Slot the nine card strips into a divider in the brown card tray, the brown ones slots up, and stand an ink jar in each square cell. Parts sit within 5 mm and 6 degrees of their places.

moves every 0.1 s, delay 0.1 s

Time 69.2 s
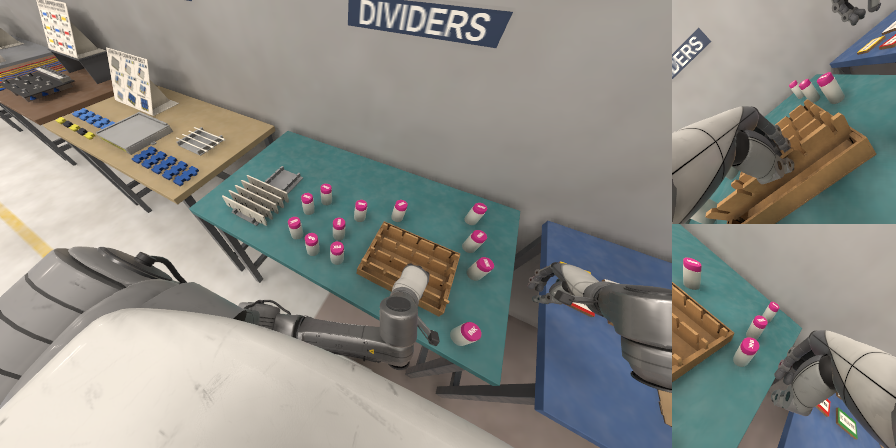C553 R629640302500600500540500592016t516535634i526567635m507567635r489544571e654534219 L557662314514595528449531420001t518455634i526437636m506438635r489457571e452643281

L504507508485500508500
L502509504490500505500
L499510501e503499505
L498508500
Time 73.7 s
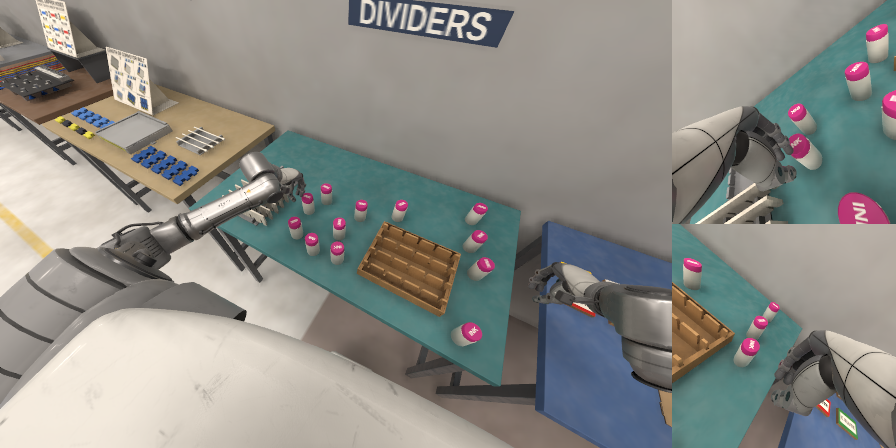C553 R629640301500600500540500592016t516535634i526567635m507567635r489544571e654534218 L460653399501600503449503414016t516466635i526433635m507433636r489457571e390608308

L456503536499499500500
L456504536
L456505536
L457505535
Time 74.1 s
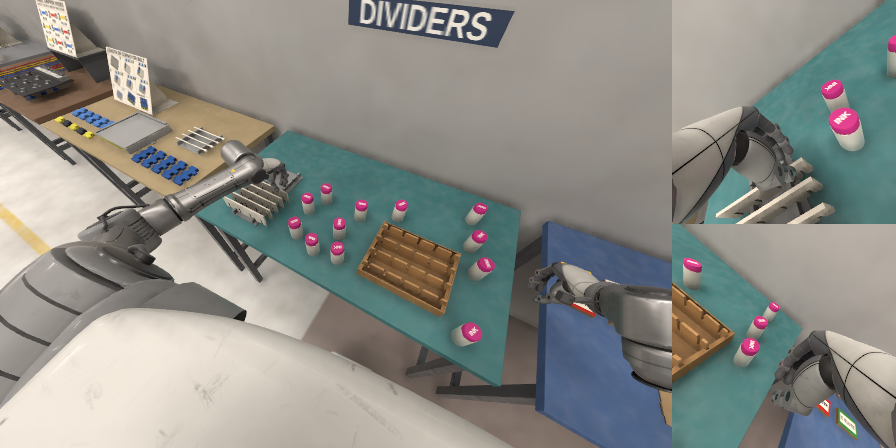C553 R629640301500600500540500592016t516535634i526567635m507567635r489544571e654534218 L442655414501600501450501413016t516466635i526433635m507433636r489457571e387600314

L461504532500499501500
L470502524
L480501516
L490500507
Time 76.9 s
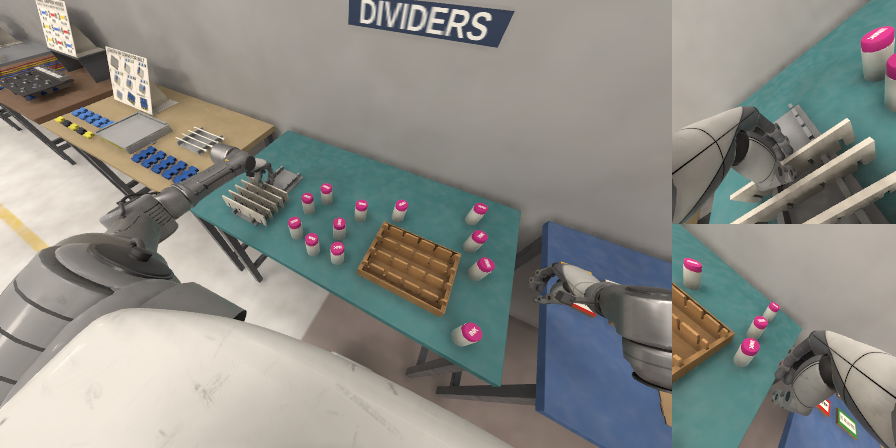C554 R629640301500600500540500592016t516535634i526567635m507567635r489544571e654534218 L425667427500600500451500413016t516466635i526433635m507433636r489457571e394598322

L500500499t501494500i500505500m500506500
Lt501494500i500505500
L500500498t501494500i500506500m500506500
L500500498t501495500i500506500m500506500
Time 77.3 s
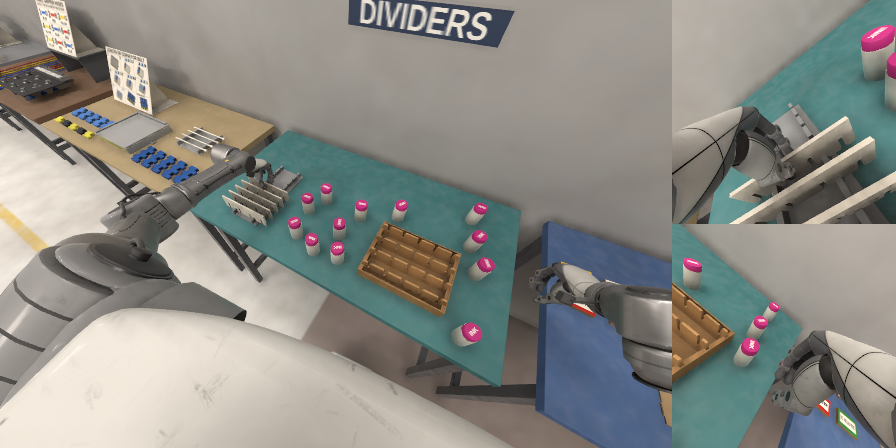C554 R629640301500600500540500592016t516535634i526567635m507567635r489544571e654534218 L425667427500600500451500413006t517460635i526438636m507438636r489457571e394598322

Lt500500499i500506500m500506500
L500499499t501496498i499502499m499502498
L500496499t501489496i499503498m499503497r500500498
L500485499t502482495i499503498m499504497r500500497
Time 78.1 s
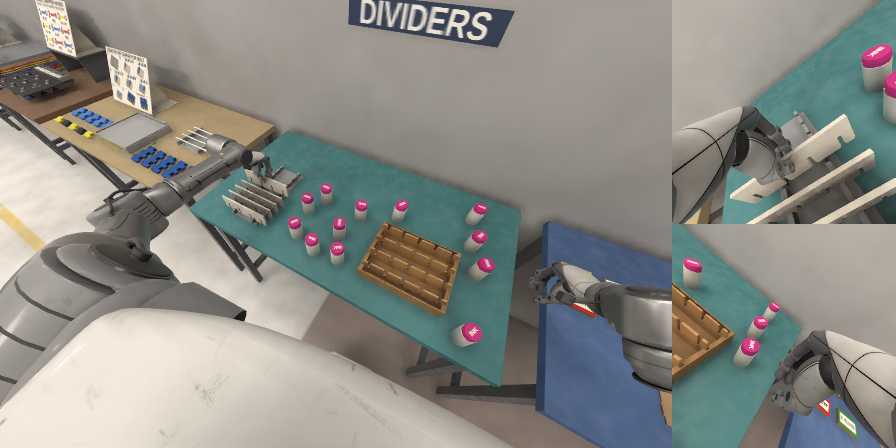C554 R629639301500600500540500592016t516535634i526567635m507567635r489544571e654533217 L426659427500600500451500413001t517458634i526440635m507440636r489457568e390594321

L523458485500503500500t501486495r500500497e488483499
L526460483500505500500t501486495r500499497
L527466482499507500500t501486495r500499497
L531480479499509499500t501486495r500499497
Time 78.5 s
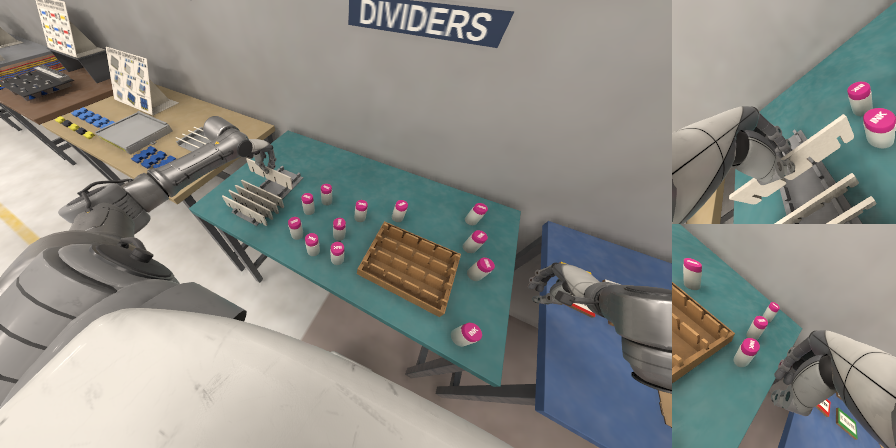C554 R629640301500600500540500592016t516535634i526567635m507567635r489544571e654534218 L434642422500600501448500415001t517458634i526440635m507441635r489456564e384588320

L536493476499511499500t501486495r500499498
L542501472499513499500t501486495
L546501470500514500500t501485495r500498499
L548501468500515500500t501485495
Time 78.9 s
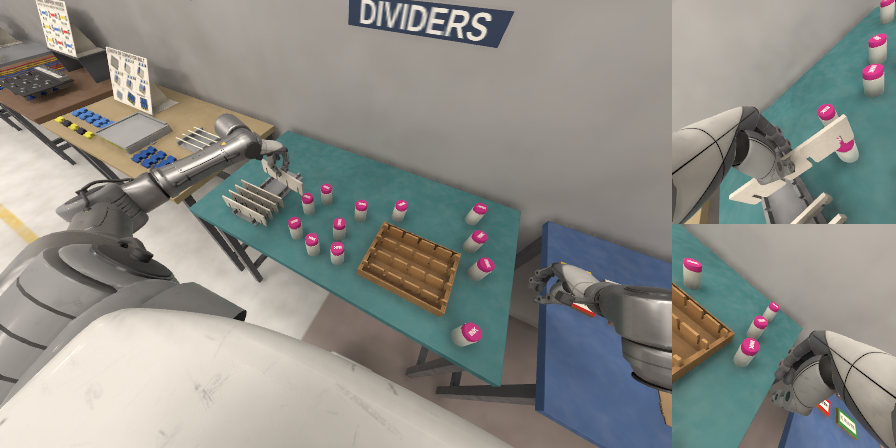C554 R629640301500600500540500592016t516535634i526567635m507567635r489544571e654534218 L451638411500600500434500425001t517458634i526440635m507441635r489455561e384587320

L549501468499515500500t501486495
L549501468499515499500t501485495
L548501469500514499500t501485495
L548501469500514499500t501485495
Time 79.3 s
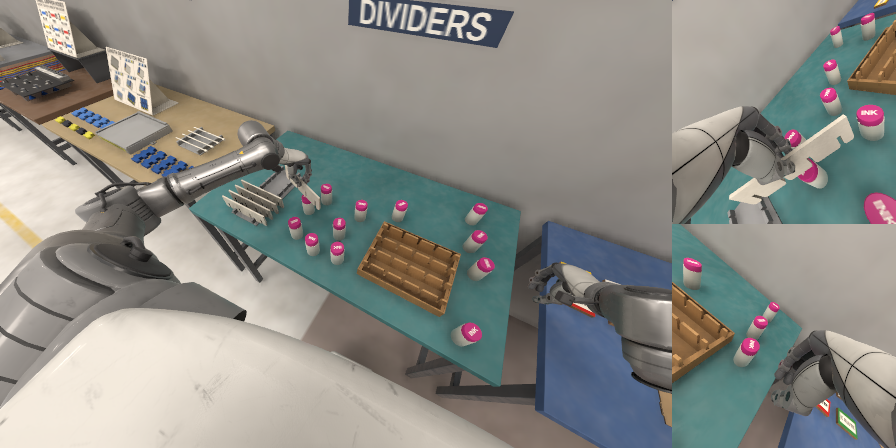C553 R629640301500600500540500592016t516535634i526567635m507567635r489544571e654534218 L471639399500600500419500441001t517458634i526440635m507441635r489453560e388591322

L548501468500515500500t501485495
L548501468499515500500t501485495
L548501469499514500500t501485495
L547501469500514499500t501485495
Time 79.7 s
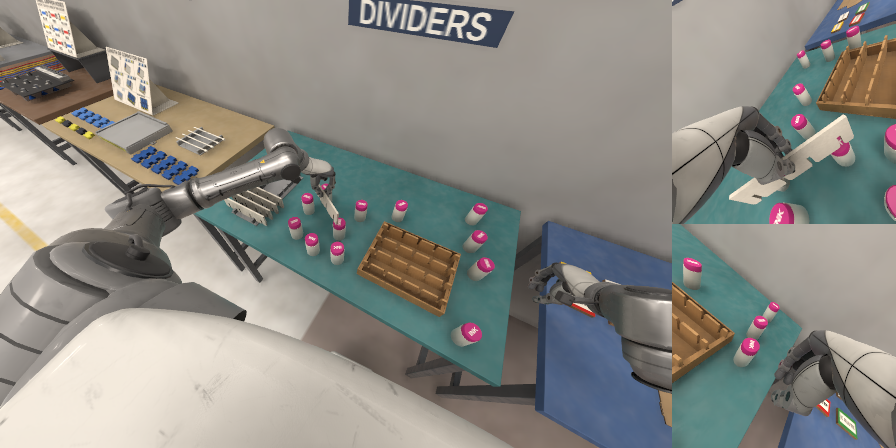C553 R629640301500600500540500592016t516535634i526567635m507567635r489544571e654534218 L491640386499600500409499459001t517458635i526440635m507441635r489453560e395595326

L547500468500515499500t501485495
L547500468500515500500t501486495
L548501468499514500500t501486495
L548501469499514499500t501485495
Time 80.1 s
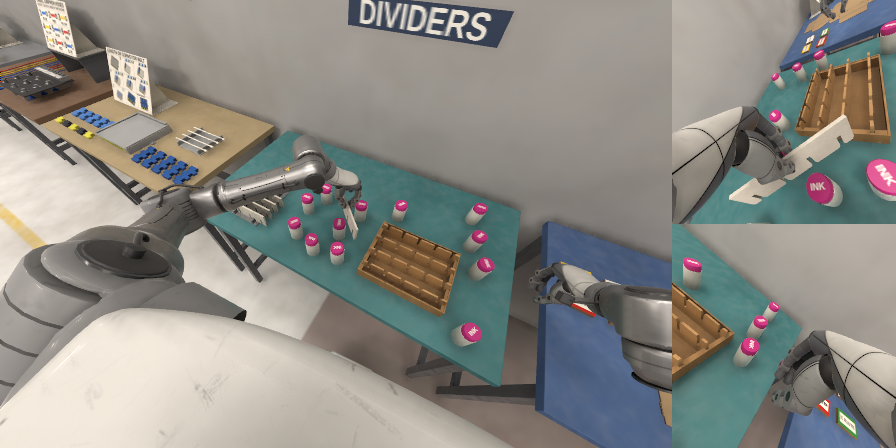C553 R629640301500600500540500592016t516535634i526567635m507567635r489544571e654534218 L509640375499600501403499476001t517458635i526440635m507441635r489453560e407600331

L547501469500514499500t500485495
L547501469500515499500t500485495
L547502469500515500500t500485495
L547504469500514500500t500485495
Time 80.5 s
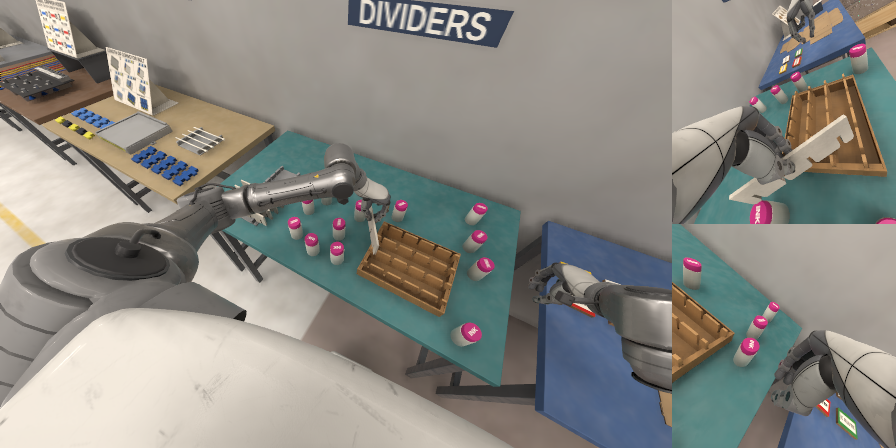C553 R629640301500600500540500592016t516535634i526567635m507567635r489544571e654534218 L532641361500600500400500500001t517458635i526440635m507441635r489453560e422603336

L546505469500514499500t500485495
L546505469500514499500t500485495
L546505469500514499500t500485495
L547505469500514499500t500485495
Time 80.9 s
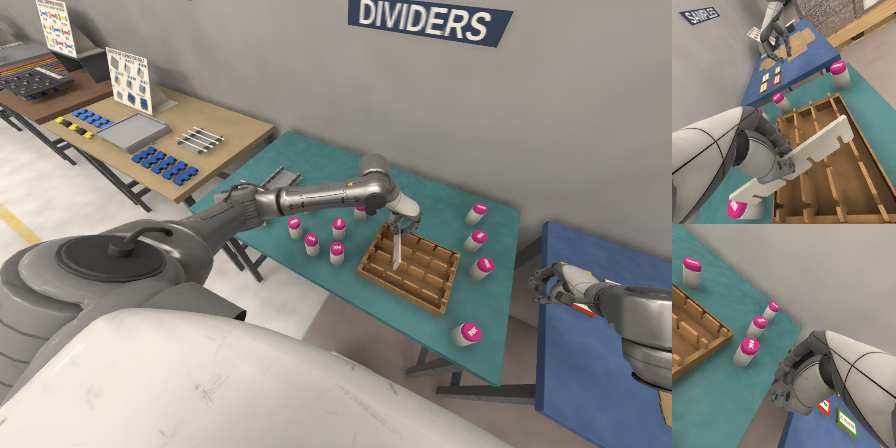C554 R629640301500600500540500592016t516535634i526567635m507567635r489544571e654534218 L552644348499600500402499520001t517458635i526440635m507441635r489453560e440605339

L546505469500514499500t500485495
L546505469500514500500t500485495
L546505469500514500500t500485495
L544504470500511499500t500485495
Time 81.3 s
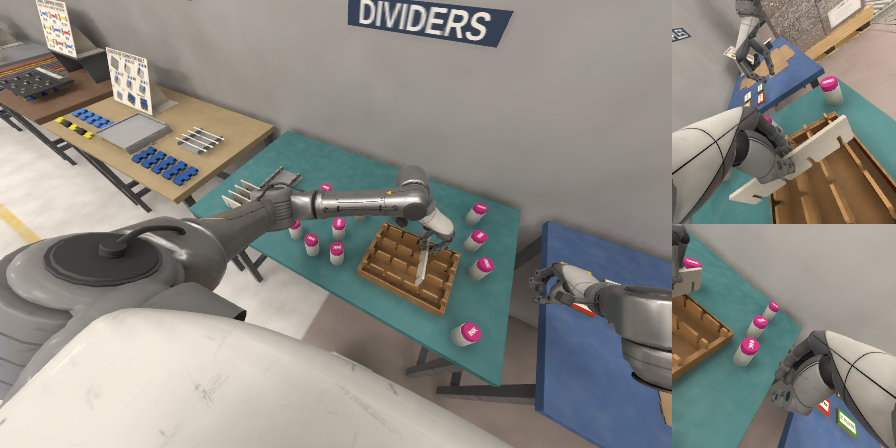C553 R629640301500600500540500592016t516535634i526567635m507567635r489544571e654534218 L569646337499600500407499538001t517458635i526440635m507441635r489453560e461604339

L540504472500508499500t500485495m499507497
L530503479500504499500t500485495
L520501486t500485495
L509500493t500486494
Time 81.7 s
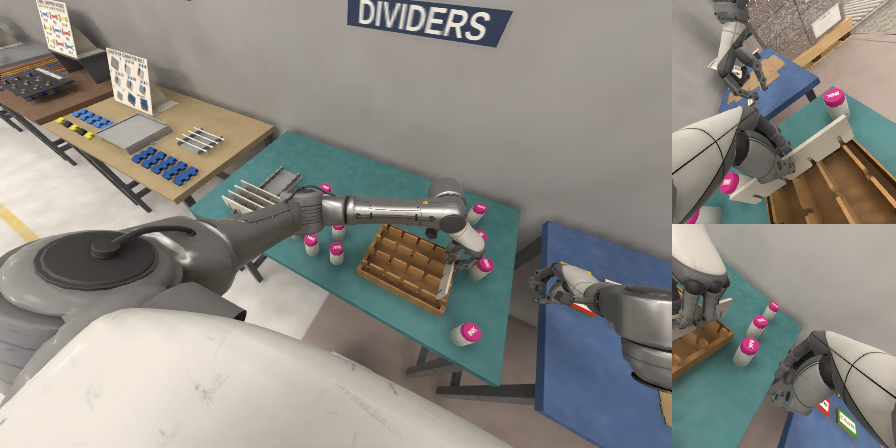C553 R629640301500600500540500592016t516535634i526567635m507567635r489544571e653534218 L587649326499600500413499549001t517458635i526440635m507441636r489453560e479603336

L502499497t500486494
L499499499t500486494
Lt500485495
L499499499t500485495
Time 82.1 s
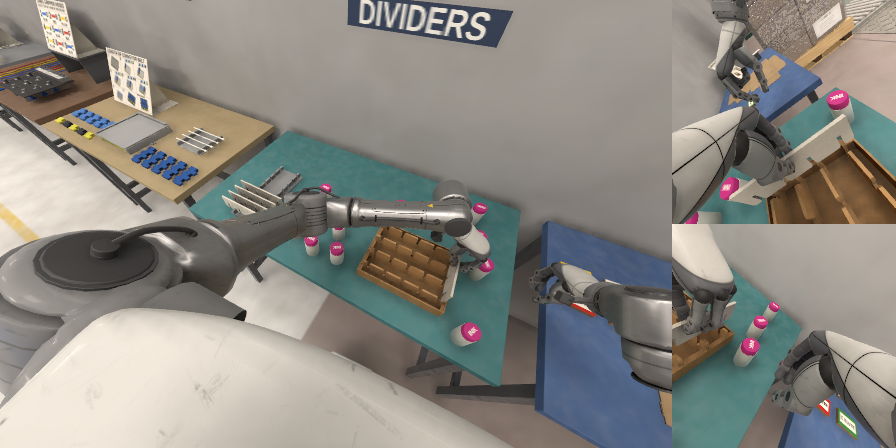C553 R629640301500600500540500592016t516535634i526567635m507567635r489544571e653534218 L589649325499600500413499549001t517458634i526440635m507441636r489453560e482603335

Lt500485495
Lt500485495
Lt499485495
L497499500t499485495
Lt499485495
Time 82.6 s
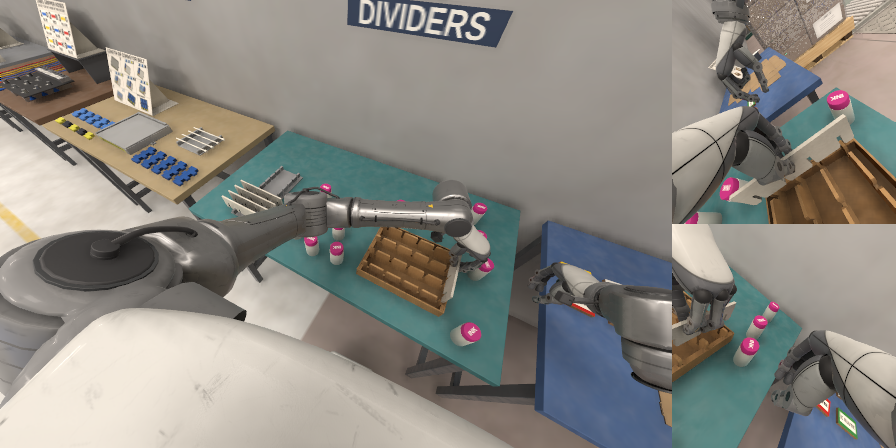C553 R629640301500600500540500592016t516535634i526567635m507567635r489544571e653534218 L589649325500600500413500549001t517458634i526440635m507441636r489453560e482603335

L497499500t499485495
Lt499485495
Lt499485495
Lt499485495
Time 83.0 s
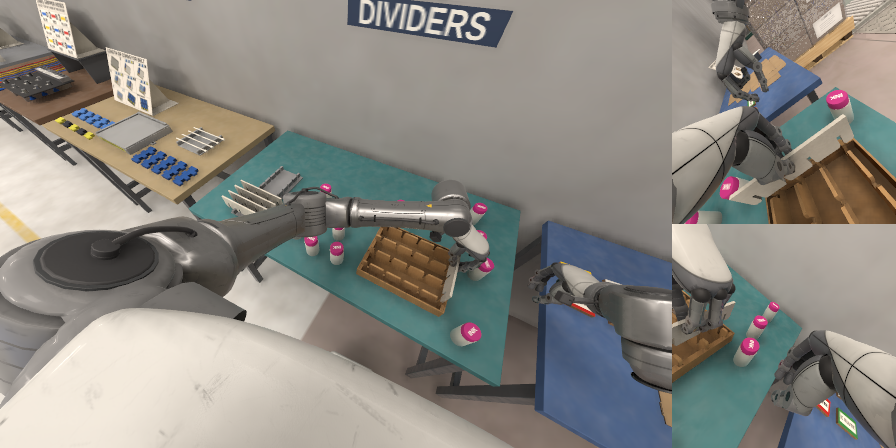C553 R629640301500600500540500592016t516535634i526567635m507567635r489544571e653534218 L589649325500600500413500549001t517458635i526440635m507441636r489453560e481603335

L498500500500501499500t499485495
L497502500499502497500t499485495
L496504499499502496500t499485495
L495505499499502497500t499485495
L496504500499501497500t499485495
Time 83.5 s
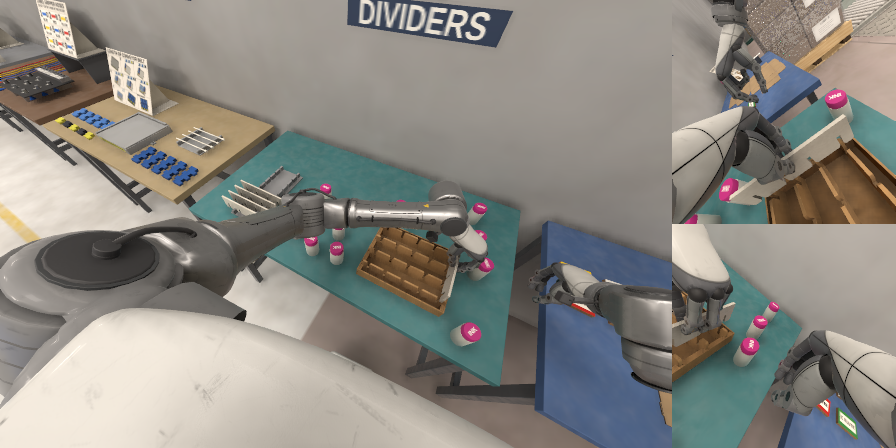C553 R629640301500600500540500592016t516535634i526567635m507567635r489544571e653534218 L589650325503600499414503551001t517458635i526440635m507441636r489453560e479604334

L498503500t499485495
L498504499t499485495
L498507499500501500500t499485495
L499509499t499485495
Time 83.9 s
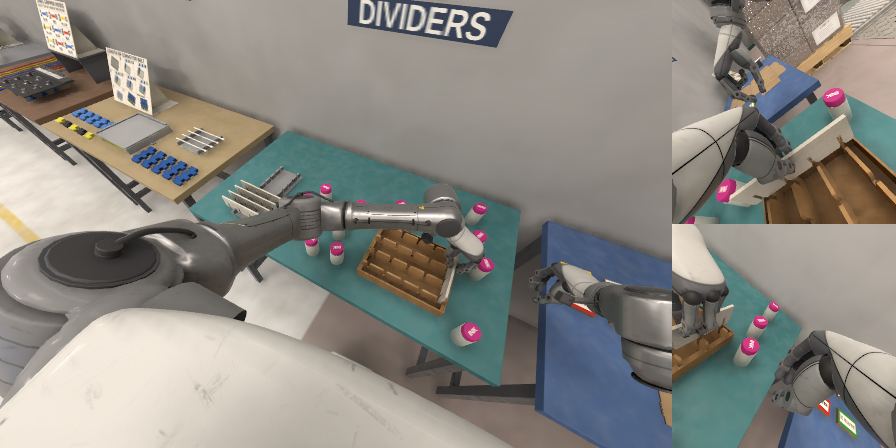C553 R629640301500600500540500592016t516535634i526567635m507567635r489544571e653534218 L588652325505600498414505551001t517458635i526440635m507441636r489453560e478606334

L499509499t499485495
L498511499t498485495
L498516500t498485495
L498521500t498485495
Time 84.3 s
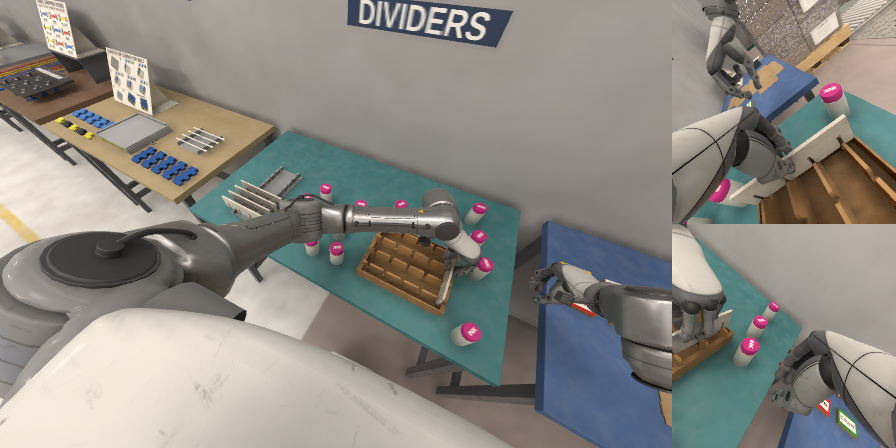C553 R629640301500600500540500592016t516535634i526567635m507567635r489544571e653534218 L588656325505600498415505552001t517458635i526440635m507441636r489453560e478607333

L499522499t498485495
L499519499t498485495i499507498
L499513499t498485495
L498508500t498485494
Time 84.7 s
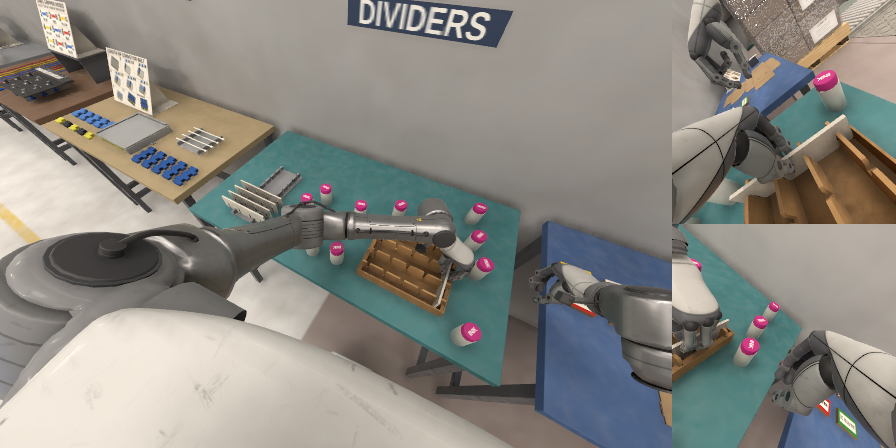C553 R629640301500600500540500592016t516535634i526567635m507567635r489544571e653534218 L588666325505600498415505552001t517458635i526440636m507441636r489453560e479610330

L498504500t498485494i498507497
L498502500t498485494
L499500499t498485495
Lt498486495
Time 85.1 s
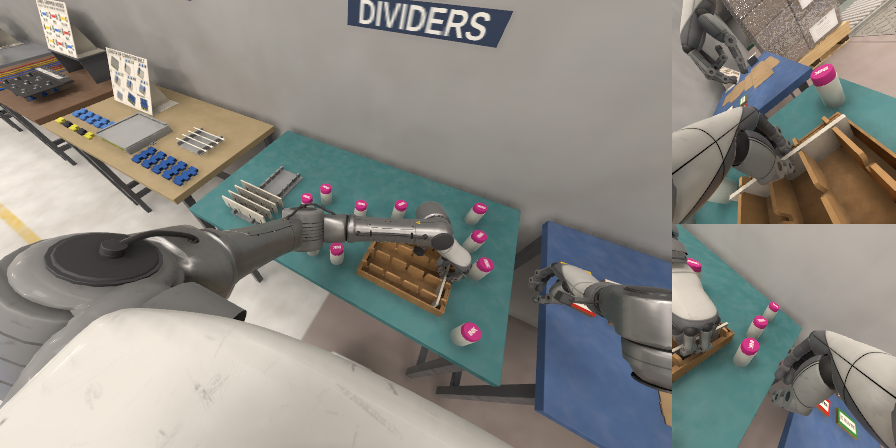C553 R629640301500600500540500592016t516535634i526567635m507567635r489544571e653534218 L588668325505600498415505552001t517458634i526440635m507441636r489453560e479611329

Lt498486495
Lt498485495
Lt499492497i499504498m500504498
Lt500499500i500501500m500501500
L498501499t500501500i500499500m500499500
L498500499
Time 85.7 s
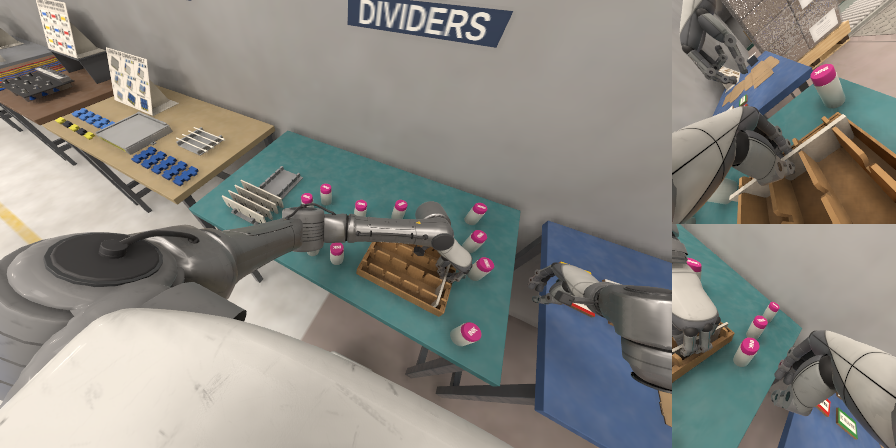C553 R629640301500600500540500592016t516535634i526567635m507567635r489544571e653534218 L588668325505600498415505552003t517459635i526440635m507441636r489453560e479611329

Lt500500499i500499500m500499500
L499498500t500501500i500499500m500499500
L499497500t499504500i500495500m500495500
Lt499507500i500493500m500493500r500502505
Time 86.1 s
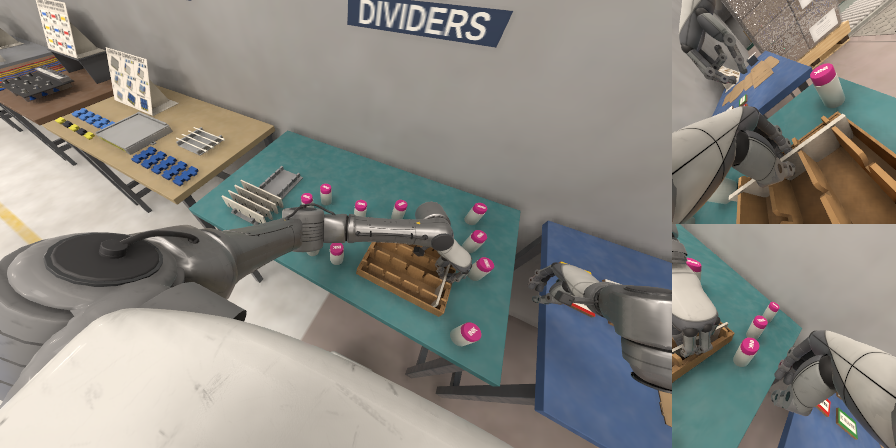C553 R629640301500600500540500592016t516535634i526567635m507567635r489544571e653534218 L588668325505600498415505552005t517460634i526439635m507439636r489453560e479611329

L499492499t499505500i500495500
L499482499i500498500r500501506
L497474500500499500500r500501506
L493470503500498500500r500501505
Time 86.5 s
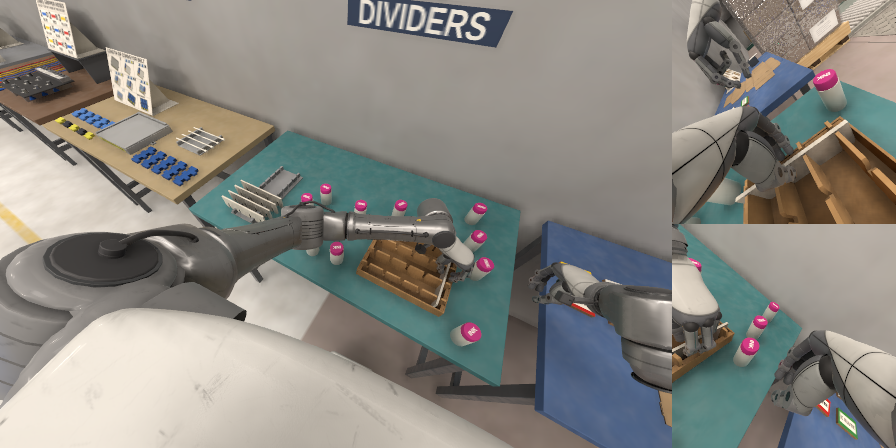C553 R629640301500600500540500592016t516535634i526567635m507567635r489544571e653534218 L588663325505600498415505552017t516466635i526433635m507432636r489455566e479610330

L483473508500496500500r500501504
L470481515500493500500
L458489522499489500500
L452494526499487501500
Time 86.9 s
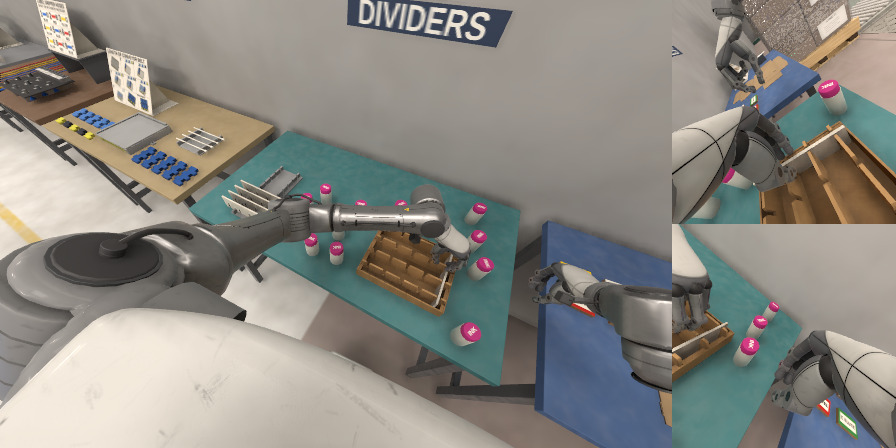C553 R629640301499600500540500592016t516535634i526567635m507567635r489544571e653534218 L579654330505600499411505545018t516466635i526433635m507432636r489456571e471608334

L450497527499487501500
L450499527499487501500
L450499527500486501500e453506496
L450499527500486501500
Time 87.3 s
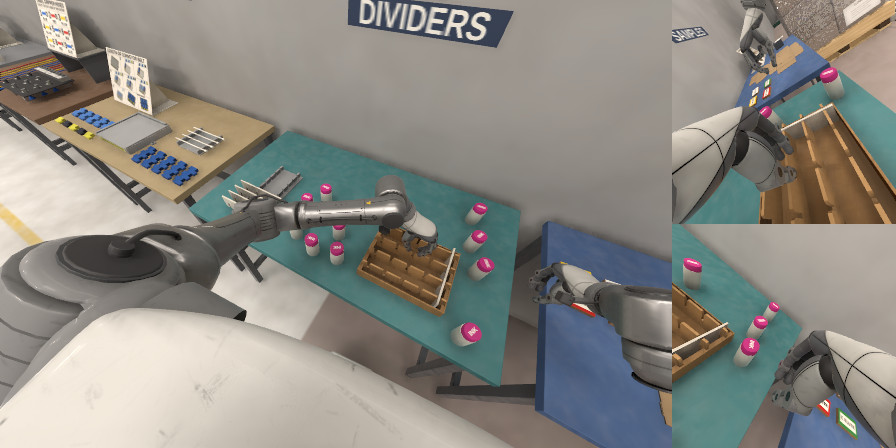C553 R629640301500600500540500592016t516535634i526567635m507567635r489544571e654534218 L560653341505600499404505527018t516466635i526433635m507432636r489456571e450611335

L450499527499487501500
L449498528499487501500
L450498528500487501500
L450499527500486501500
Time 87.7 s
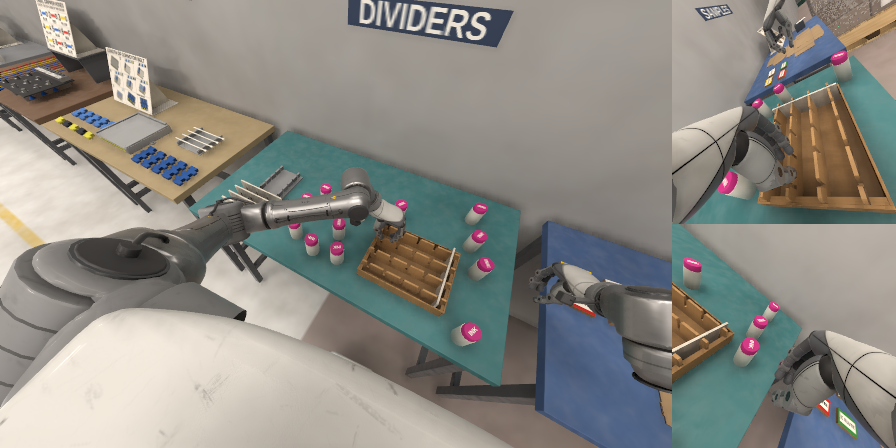C553 R629640301500600500540500592016t516535634i526567635m507567635r489544571e654533218 L539652353504600499400504508018t516466635i526433635m507432636r489456571e431611333

L450499527500486501500
L450498527500487501500
L450498528500487501500
L450500527500487500500
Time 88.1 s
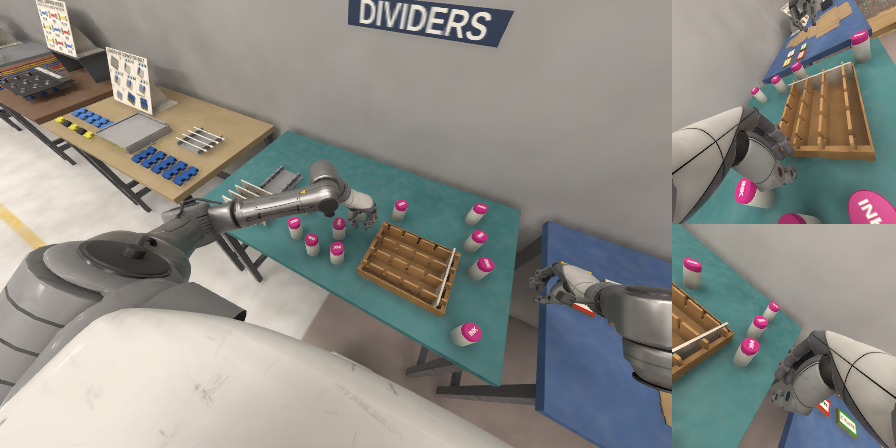C553 R629640301500600500540500592016t516535634i526567635m507567635r489544571e654533218 L521652363504600500401504490018t516466635i526433635m507432636r489456571e413608328

L450501527500487500500
L450501527500486501500
L450501527500486501500
L451501527500486501500e477492487
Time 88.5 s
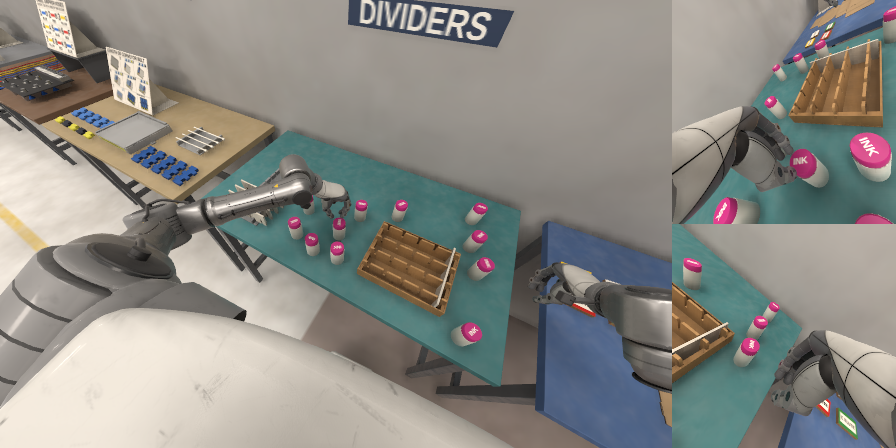C553 R629640301500600500540500592016t516535634i526567635m507567635r489544571e654534218 L500652374503600500404503471018t516466635i526433635m507432636r489456571e399603323

L450501527500487501500
L451501527500487501500
L450501527500486501500
L451501527500486501500
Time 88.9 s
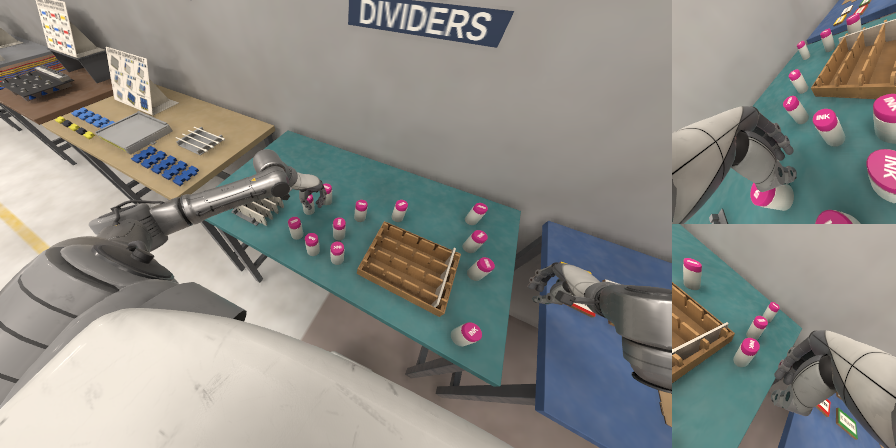C553 R629640301500600500540500592016t516535634i526567635m507567635r489544571e654534218 L477653387502600500413502451018t516466635i526433635m507432636r489456571e389599318

L451501527500487501500
L451501527500487501500
L450501527501486501500
L451503527501486501500
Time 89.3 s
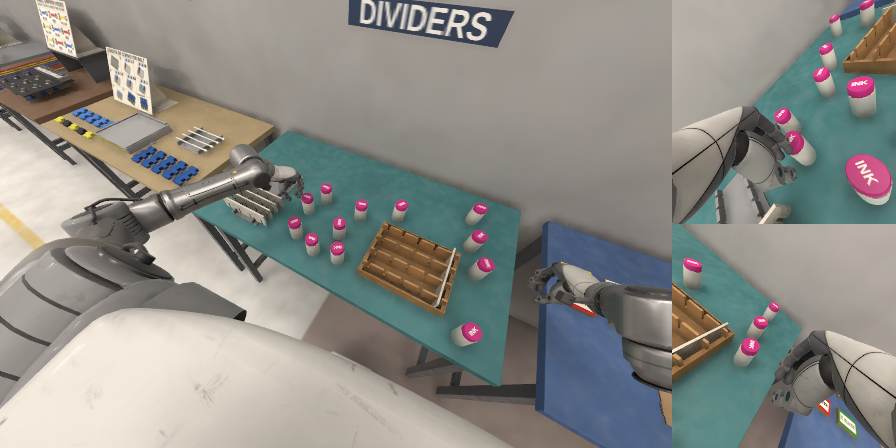C553 R629640301500600500540500592016t516535634i526567635m507567635r489544571e654534218 L459653397502600500422501437018t516466635i526433635m507432636r489456571e383594314

L451504527500486501500
L451505527500487501500
L453505526500487501500
L455504525501487501500
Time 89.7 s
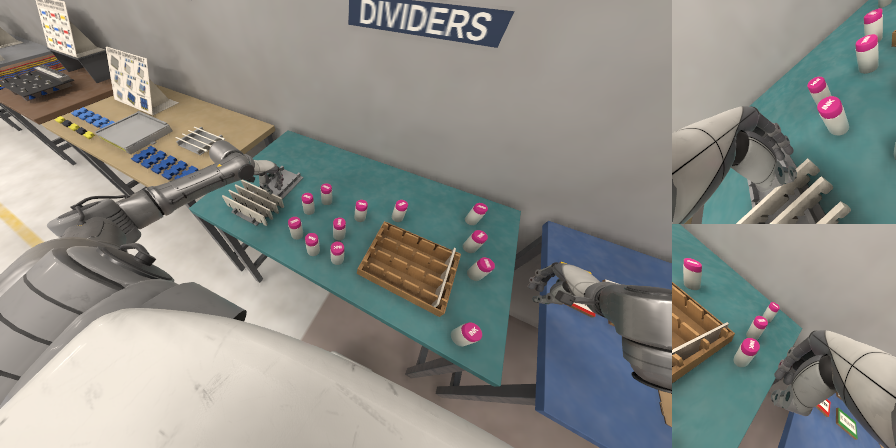C553 R629640301500600500540500592016t516535634i526567635m507567635r489544571e654534218 L439655409501600500436501423018t516466635i526433635m507432636r489456571e381592313

L461503521501489501500
L472502515501492501500
L483500509500495501500
L492500504
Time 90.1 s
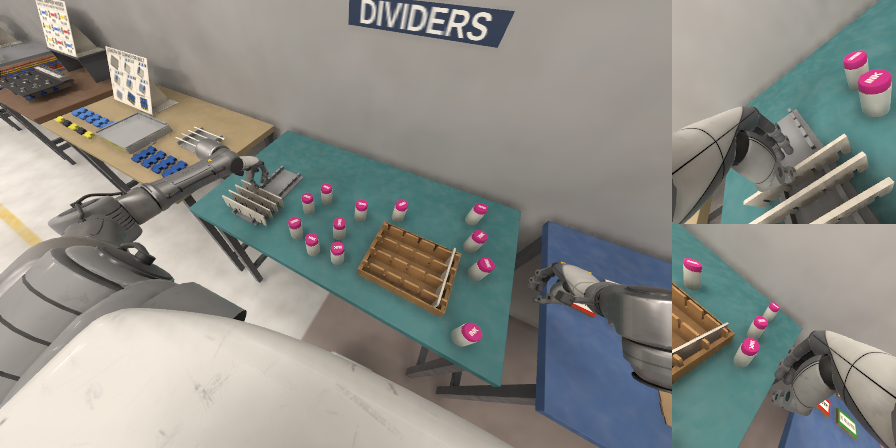C554 R629640301500600500540500592016t516535634i526567635m507567635r489544571e654534218 L422657418501600500450500413018t516466635i526433635m507432636r489456571e381591314

L497499501
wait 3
L500499498
L501499498
L502499498
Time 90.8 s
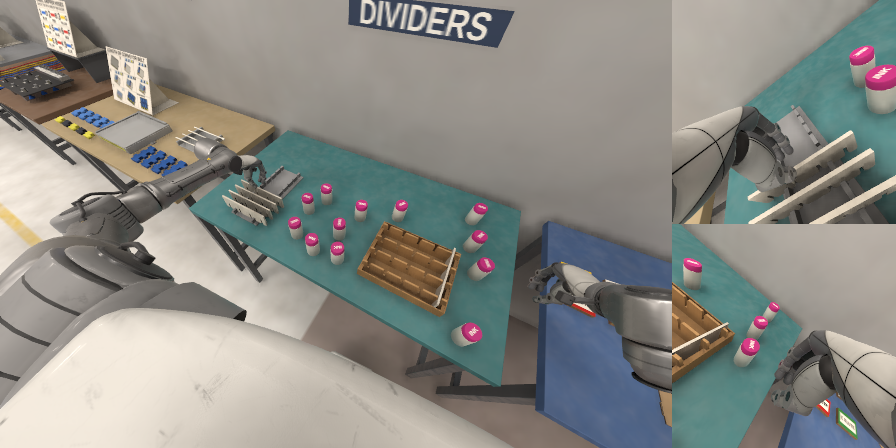C554 R629640301500600500540500592016t516535634i526567635m507567635r489544571e654534218 L420657419500600500451500413018t516466635i526433635m507432636r489456571e382591315

hold
hold
hold
L500504499501499500500
L501510500
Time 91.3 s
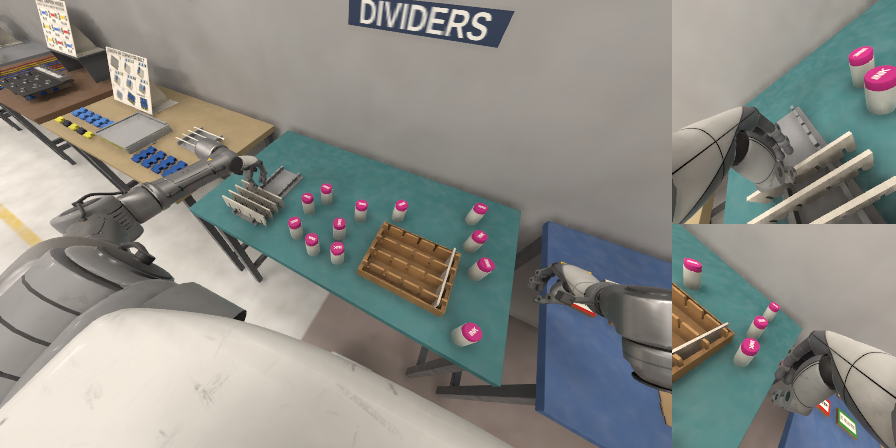C554 R629640301500600500540500592016t516535634i526567635m507567635r489544571e654534218 L421657419500600500451500413018t516466635i526433635m507432636r489456571e382591315

L501515500
L501515501
L500514500
L501511499
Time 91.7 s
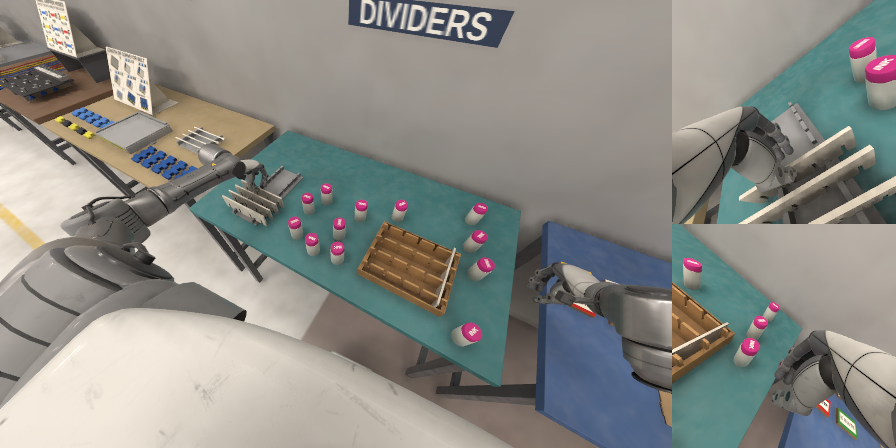C554 R629640301500600500540500592016t516535634i526567635m507567635r489544571e654534218 L421663419500600500451500413018t516466635i526433635m507432636r489456571e384594315

L500507498
L500503499
hold
L500499499
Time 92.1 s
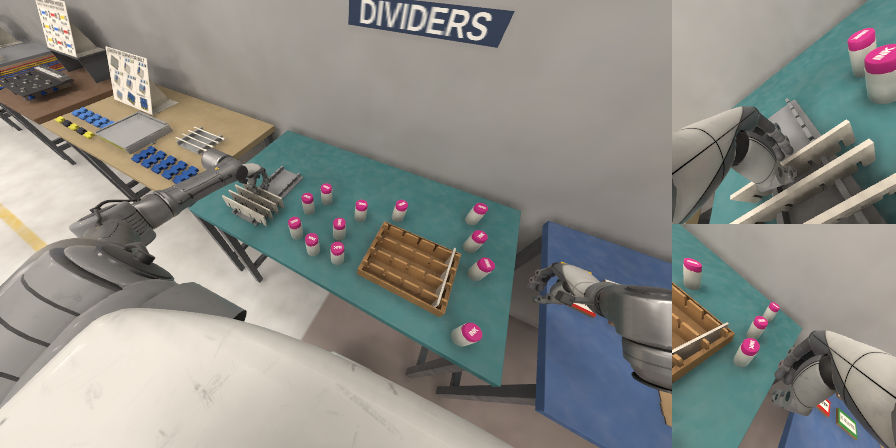C554 R629640301500600500540500592016t516535634i526567635m507567635r489544571e654534218 L421667419500600500451500413018t516466635i526433635m507432636r489456571e385596315

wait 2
Lt501495500i500504500m500505499
L500500499t501494500i500505500m500506499
Lt501494500i500505500m500506500
L500500499t501495500i500505500m500505500
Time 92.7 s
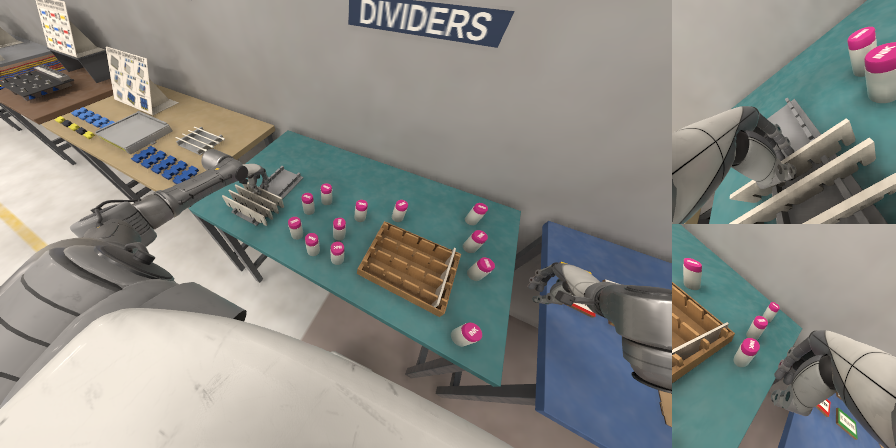C553 R629640301500600500540500592016t516535634i526567635m507567635r489544571e654534218 L421667419500600500451501413009t516462635i526437636m507437635r489456571e385596315

L500500499t501495500i500505500m500505500
Lt500499500i500506500m500506500
L500499498t500497499i499502499m500501499
L500496498t501491497i499503499m499503498r500500499
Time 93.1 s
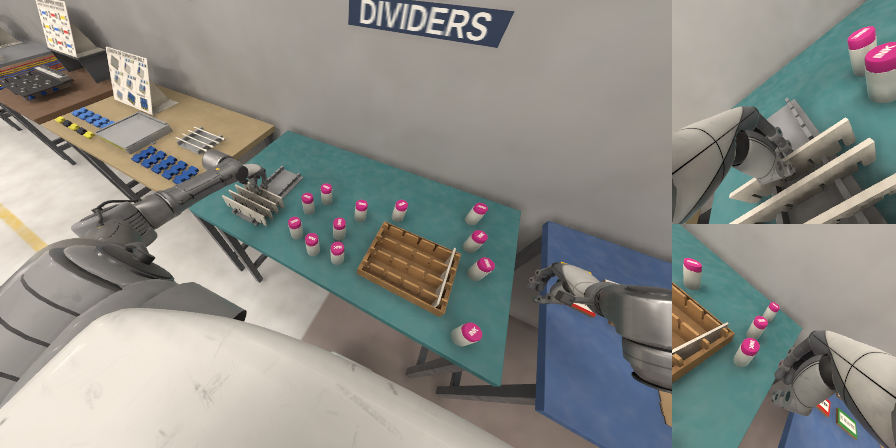C553 R629640301500600500540500592016t516535634i526567635m507567635r489544571e654534218 L421667420500600501451501413003t517460635i526441636m507441636r489456571e386596315

L500485499t502484495i499503498m499504497r500500497
L500473499t502483494i499506498m499506497
L502466497t502484494i498507497r500500497
L507465494500501500500t501485495i498508497m500508497r500500497
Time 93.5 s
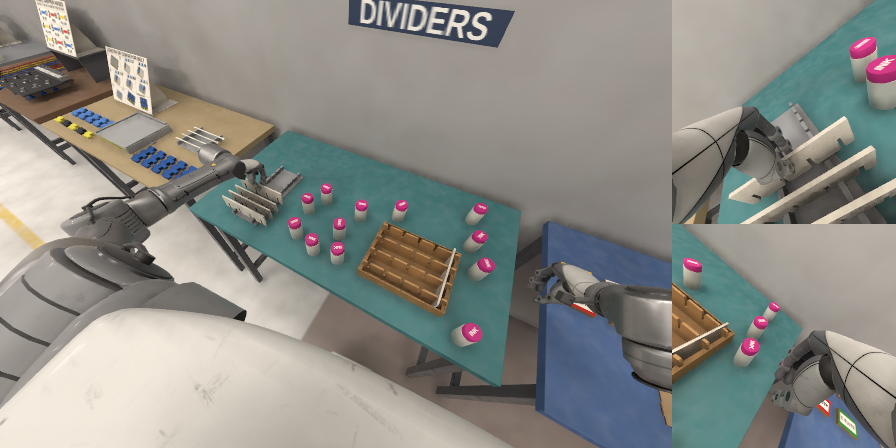C554 R629640301500600500540500592016t516535634i526567635m507567635r489544571e654534218 L421660419500600501452501413001t517458634i526440636m507441635r489456569e383594315

L519466488500503500500t501485495r500500497
L532469481499506500500t501485495r500500497
L541473475499510500500t501485495m499507496r500499497
L546476473500513500500t501485495r500499497
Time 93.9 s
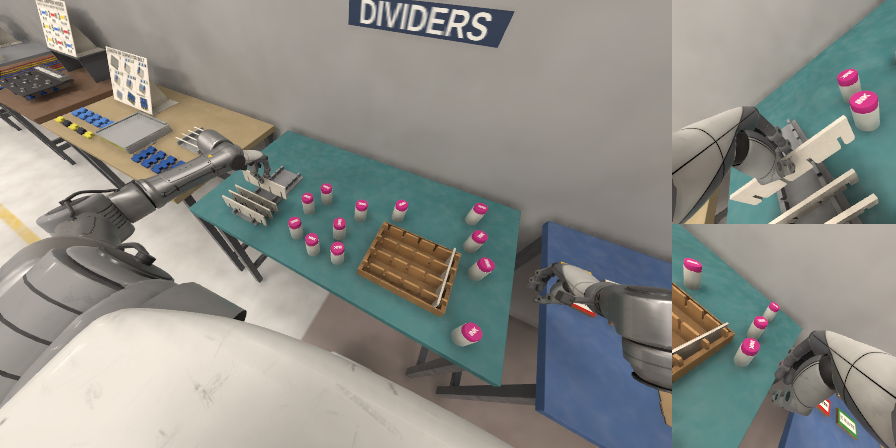C553 R629640301500600500540500592016t516535634i526567635m507567635r489544571e654534218 L431647414500600501446500416001t517458635i526441636m508441636r489456565e379588314

L547479472500515500500t501485495r500499497
L546481473499515499500t501485495
L542487475499514499500t501485495r500499498
L540493476499513499500t501485495
